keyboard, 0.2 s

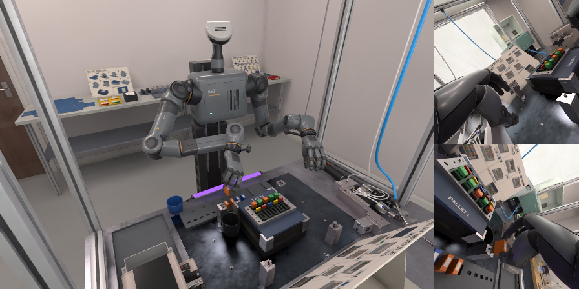R 27 541 666, -41 87 -28, 29 -17 -94, 11, tips 15 27 123, 25 65 125, 6 44 66, -13 41 58. L 379 528 782, -2 88 -47, 1 47 88, 55, tips 17 -11 124, 27 -82 125, 6 -83 125, -16 -84 121. Base. Camera 692, -1 47 88, 100 3 0

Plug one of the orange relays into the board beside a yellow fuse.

R> d30 r16 s27 q1 x11 middle 0 0 -1
